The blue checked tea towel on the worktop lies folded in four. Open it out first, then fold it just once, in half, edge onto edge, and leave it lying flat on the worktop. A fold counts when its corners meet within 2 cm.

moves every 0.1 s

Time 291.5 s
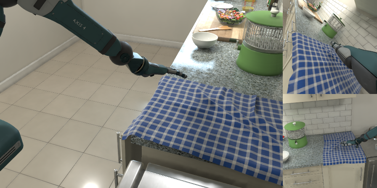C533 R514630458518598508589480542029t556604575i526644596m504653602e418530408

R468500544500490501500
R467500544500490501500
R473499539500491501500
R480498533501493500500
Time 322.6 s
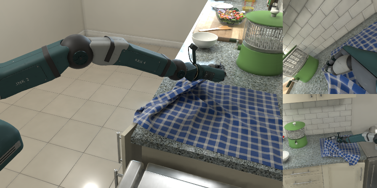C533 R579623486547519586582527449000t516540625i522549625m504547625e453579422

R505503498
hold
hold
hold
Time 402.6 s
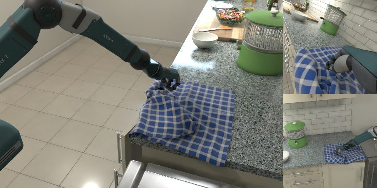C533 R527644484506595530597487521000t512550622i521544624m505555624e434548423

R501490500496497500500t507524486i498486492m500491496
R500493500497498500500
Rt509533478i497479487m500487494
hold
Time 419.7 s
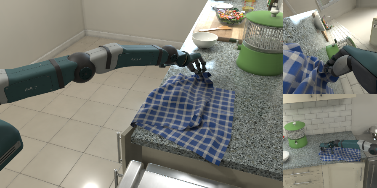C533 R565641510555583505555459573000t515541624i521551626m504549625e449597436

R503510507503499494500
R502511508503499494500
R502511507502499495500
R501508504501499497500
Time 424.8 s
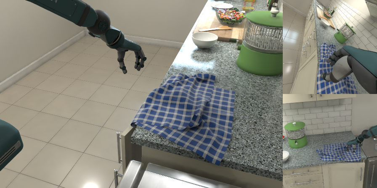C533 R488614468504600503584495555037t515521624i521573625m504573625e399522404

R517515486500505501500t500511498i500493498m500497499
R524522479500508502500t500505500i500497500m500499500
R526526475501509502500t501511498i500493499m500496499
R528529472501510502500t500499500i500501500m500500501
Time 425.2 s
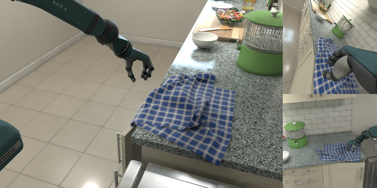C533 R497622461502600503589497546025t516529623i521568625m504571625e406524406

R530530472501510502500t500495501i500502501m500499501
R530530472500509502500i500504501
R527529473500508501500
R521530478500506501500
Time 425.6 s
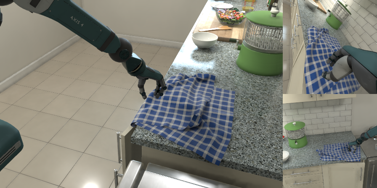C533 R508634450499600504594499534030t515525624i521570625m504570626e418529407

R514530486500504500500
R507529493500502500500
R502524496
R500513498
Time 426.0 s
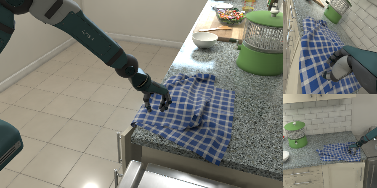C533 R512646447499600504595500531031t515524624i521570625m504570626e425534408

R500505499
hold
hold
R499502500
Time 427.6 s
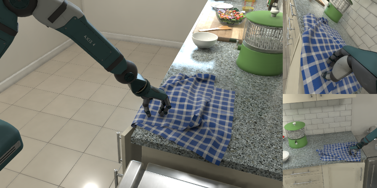C533 R511649445499600503595500531031t515524624i521570625m504570625e427536409

R495501484498500500500
R495501483498500500500
R495501483498500499500
R495502483498500499500
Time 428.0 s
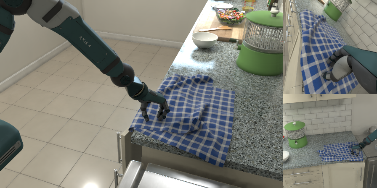C533 R509649439500600501595499531031t515524624i521570625m504570625e425534406

R494502483498500499500
R493502484
R493502484498500500500
R494502483498500499500t499498501m501500501
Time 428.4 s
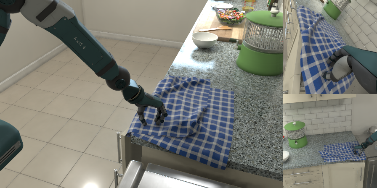C533 R507649432501600498595499531030t515525624i521570625m504570625e423532404

R494502483498500499500m501500500
R494502485t499497501m500499500
R496502490
Rt499496500m499500500
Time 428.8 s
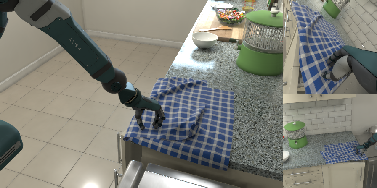C533 R505649428502600497595499530030t515525625i521570625m504570625e422531402

R499502498500500500500
hold
hold
hold
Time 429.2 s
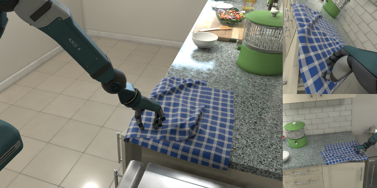C533 R505649427502600497595499530031t515524624i521570625m504570625e422531402

hold
hold
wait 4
R501492501
R504483503
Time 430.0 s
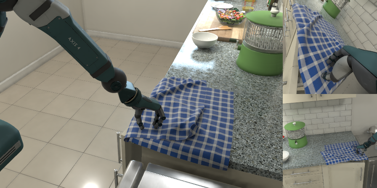C533 R505647428502600497595499530033t515522624i521570625m504570625e421530402

R510478508t500499500
R515481515501500501500t500501500
R522492521502500501500t501502500
R524504524503501501500
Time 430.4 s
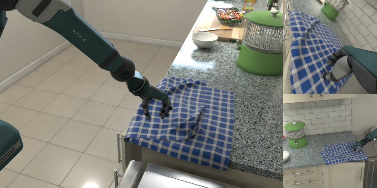C533 R512642434501600499595499530032t515523624i521570625m504570625e421530403

R518513518
R509516510
R502512503
hold
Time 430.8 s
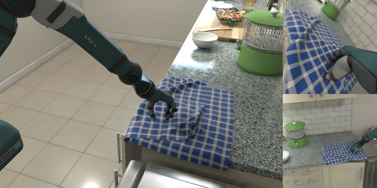C533 R516647438500600500595500530031t515523624i521570625m504570625e427535406

R500501500500500500500
hold
R500500500
hold
R500502500
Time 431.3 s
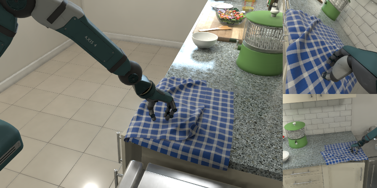C533 R516647438500600500595500530031t515523624i521570625m504570625e427535406

R500505500
R500507499
R500507499
hold
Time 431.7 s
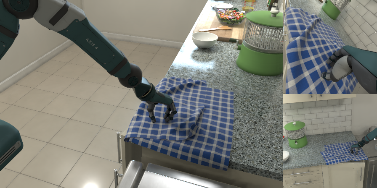C533 R516649438500600500595500530031t516523624i521570625m504570625e428536406

hold
Rt499500500
hold
hold
Rm501500500
hold
R501503500
hold
Rt499501500
hold
Rm499501500
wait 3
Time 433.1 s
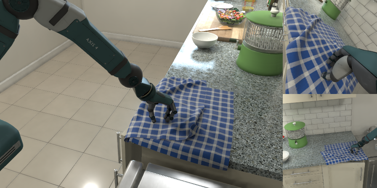C533 R516649438500600500596500530032t515523624i521570625m504570625e429536406

R495503497
R490503494
R487503493500501500500
R487503493
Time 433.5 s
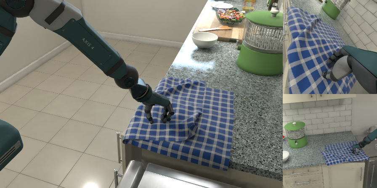C533 R512649436500600500596499529029t515526624i521570625m504571625e427535405

R487503493
R487503493t500497500
R487503493500501500500t500496501
R488502493m501499501
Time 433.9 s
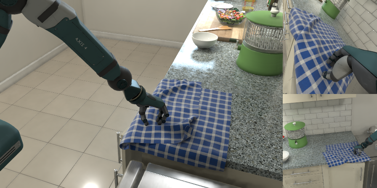C533 R508649433501600500596499528030t515526624i521570625m504571625e424533404

R492502495t500496501
Rt500496501
Rm500499500
Rt500496500
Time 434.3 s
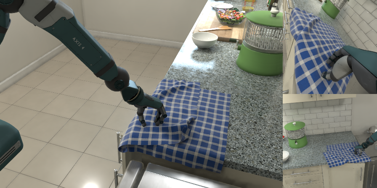C533 R507649432501600500596499528031t515524625i521570625m505570626e423532403

Rm500499499
hold
hold
Rm499500500
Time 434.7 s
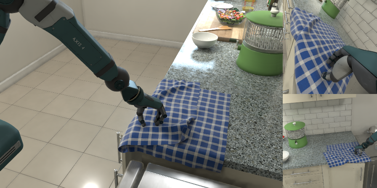C533 R507649432501600500596499528031t515523624i521570625m505569625e423532403

hold
Rm500501500
Rt500498501
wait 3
R499492501
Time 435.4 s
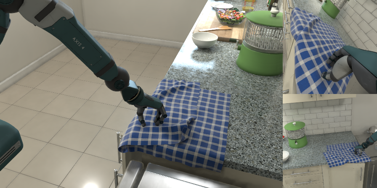C533 R507649432500600500596499528031t515524625i521570625m504570625e423532403

R500481502
R504471508500498499500t500500499
R508468516499495499500t500502499
R514473531497491498500
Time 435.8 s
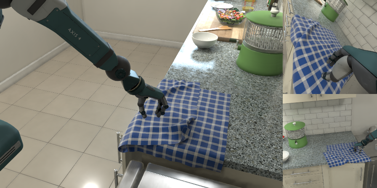C533 R508639435501600500595499531032t515523624i521570625m504570625e418529403

R519482544497487497500t500501500
R521488550496485495500
R521490551496485495500
R520490552496486495500
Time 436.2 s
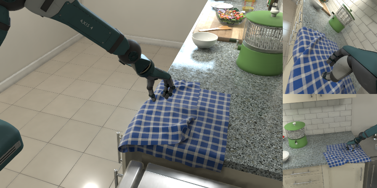C533 R516633453507600495587496549031t515523624i521570625m504570625e422533409

R521492554496486495500
R522493553496486494500
R522495549496487494500
R519497545496488495500
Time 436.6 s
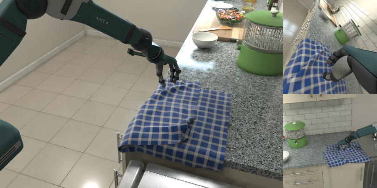C533 R526630474515598491576494565031t515524624i521570625m504570625e429541418

R517501541496489495500
R516503537496490495500
R517504533497491495500
R516504531497491496500
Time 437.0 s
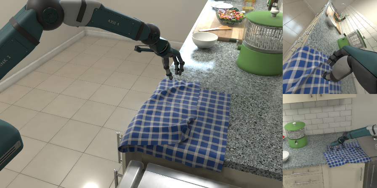C533 R533631489523597488565494576031t515524624i521570625m504570625e435551426

R515505531496491496500
R516504532496491496500
R517503532497492496500
R516504529497492496500
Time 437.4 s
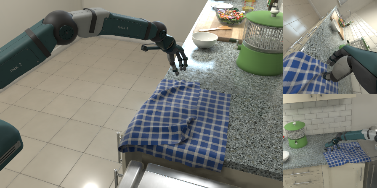C533 R540632501529595485555496583031t515524624i521570625m504570625e441566434

R513505525497493496500
R508504515
R503501506
hold
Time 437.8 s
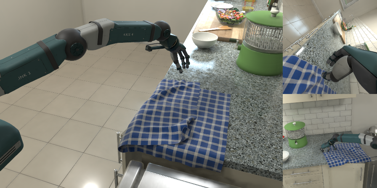C533 R544634508533593484550497587031t515524624i521570625m504570625e444578438

R500499500500500499500
R500500500
hold
R500499500500500500500
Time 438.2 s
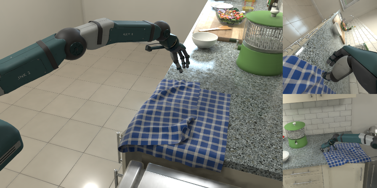C533 R544633508534593485549497587031t515524624i521570625m504570625e444578438

hold
hold
Rt500494500i500506500m500506500
Rt500487500i500513500m500513500
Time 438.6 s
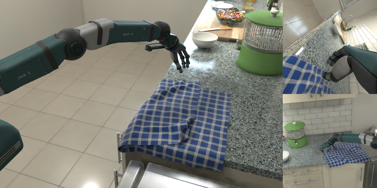C533 R544633508533593485549497587034t515523624i521571625m504571625e444578438

hold
hold
hold
hold
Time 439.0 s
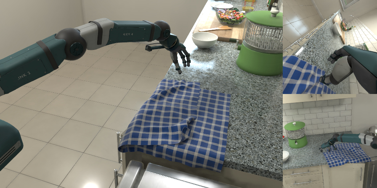C533 R544633508533593485549497587057t515511624i521583625m504583625e444578438

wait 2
R501502499499498497500t500507500i500494500m500494500
R502505498498496495500t500502500i500498500m500498500
R503506497498495494500t501512499i500493499m500497499
R503506497497495493500t500504500i500495500m500496500
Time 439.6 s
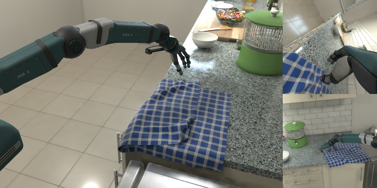C533 R545635508539591484545496589049t515516624i521579625m504580625e443576437

R503506497497494493500t500504500i500495500
R503505497497495493500t499502501i500496501m500496501
R503506497497495493500t500503500i500496500m500496500
R503506498497495493500t500501500i500499500m500498500
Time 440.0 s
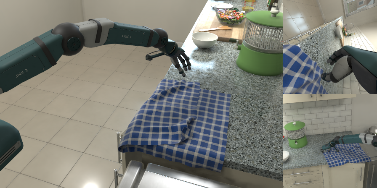C533 R547637506549586484538495593038t515521625i521572626m504575625e443573436

R502505498497495493500t501516497i500489498m500494499
R502505497497495493500t500501500i500499500m500497500
R502505497497495493500t500509498i500494499m500497499
R502506498497495493500t499494501i500505501m500501501
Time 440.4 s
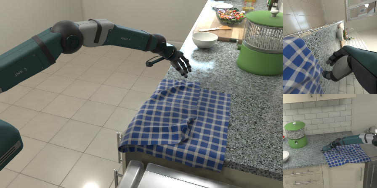C533 R548639505559580485530496595026t515527624i521567625m504570625e442572436

R502508498498496493500
R501511498498496494500t500494501
R502514499498497496500
R502515500
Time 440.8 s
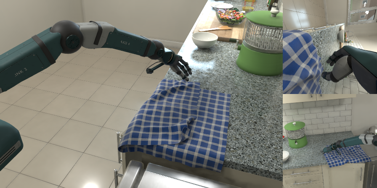C533 R549643505566574486525497597033t515523624i521571626m504571626e443572436

R501511500
hold
hold
hold
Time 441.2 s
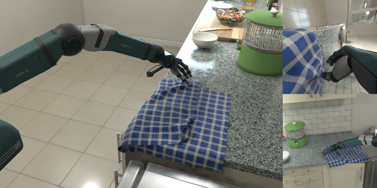C533 R549645505566574486525497597033t515523624i521571626m504571626e443574436

R500504500500500501500
R501508499499500501500
R501510498499500501500
R502509498499500501500
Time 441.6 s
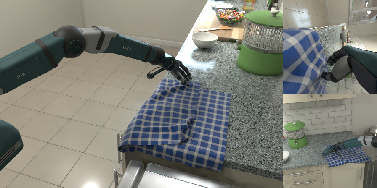C533 R550649504565574485525498597033t515523624i521571626m504571626e444575436

R501505499
R500502499500500501500
R500502499
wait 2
R500502498t500505501i500494500m500494500
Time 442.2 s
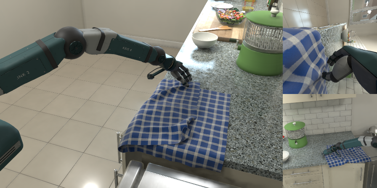C533 R550649504565575484525498597033t515523624i521571626m504571626e444576436

R499502496
R499503494t500505500i500493500m500494500
R499503494500501500500t500506499i500493499m500494499
R499503494i500495499m500498499
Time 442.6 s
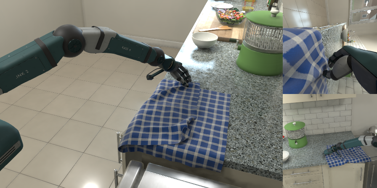C533 R549649503565575485526498597020t515530624i520566626m504563625e444575436

Rt500508498i500493498m500498499
R500502497499500501500t501508498i500493498m500498499
R501502498
Rt500504499
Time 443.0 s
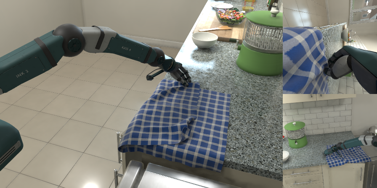C533 R549649502564575484526498597007t516538622i520560624m505561624e444574435

Ri501498500m500499500
Ri501498500m500499500
Rt500501500
R500502499t500502500i500498500m500498500
R499502498
R499502497t500502500i500498500
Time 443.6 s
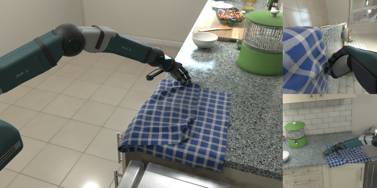C533 R549649501564575484526498597003t516540622i521558624m505559624e444574435

R500502497t500502500i500497500m500498500
R500501497
Rt500502499i500497499
Rt500503499i500497499m500498500
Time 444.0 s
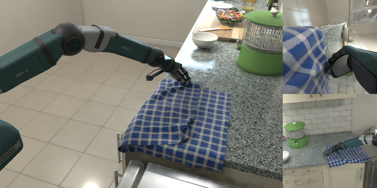C533 R549649501564575484526499597001t516541622i521556624m505557625e444573435

Ri500497499
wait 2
Ri500497499
Rt501507498i500494498m500497499
Rt502519492i499487495m500493497
Rt504531482i499478489m500489494
R500501499500500500500t505533481i499477488m500489494
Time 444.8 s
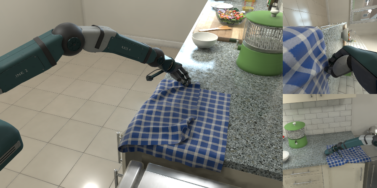C533 R549649501564575484526499597000t516542622i520555624m504553623e444573435

hold
Rt505533481i499476488m501493497
Rm501493497
Ri498475488
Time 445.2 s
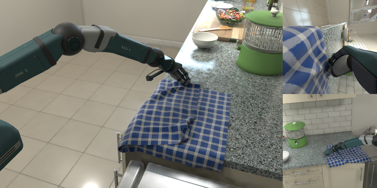C533 R549649500564575484526499597000t516544622i521556624m505547620e444573435

Rt505533480i498474487m500496498
R501501500m500496498
R501496500m500495498
R502491499500500500500
R503485498t504530483i497475488m501497499
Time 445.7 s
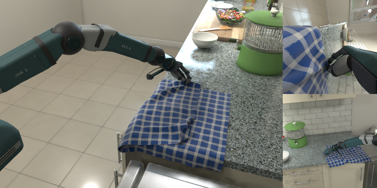C533 R549647500564575483526499596000t516546621i522556625m504545620e443572435

R503483496501501499500t503523488i497479490m501500500
R505484494t502516493i498483493m501502501
R508486493501502499500t501512496i497486495m500502502
R510487492t501512495
